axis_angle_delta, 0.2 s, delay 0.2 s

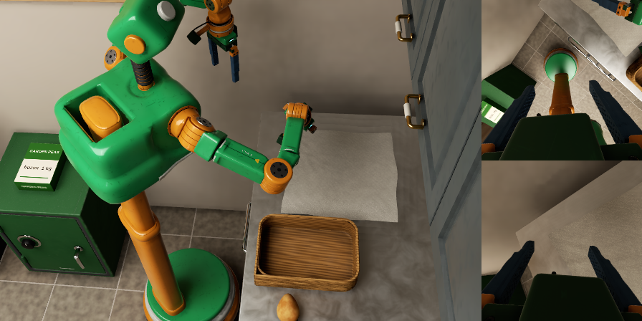R 440 -177 145, 46 39 -80, 20 -92 -33, 80. L 277 -35 363, 0 0 -100, 0 -100 0, 80. Camera -345 -962 1394, 35 50 -79, 78 -63 -6

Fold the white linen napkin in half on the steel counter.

right position: -5.0 -3.9 -0.5; rotation: -0.54 0.84 0.02 20.4
left position: 0.0 0.0 0.0; rotation: -0.84 -0.54 -0.10 0.1
